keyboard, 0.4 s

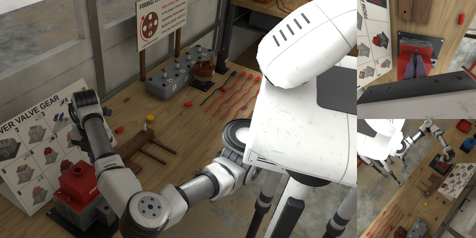R -221 766 696, 0 100 0, 98 0 -20, 4. Base. Camera 957, 3 64 76, 100 -5 0

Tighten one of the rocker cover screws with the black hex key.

> a1 w1 e49 x4
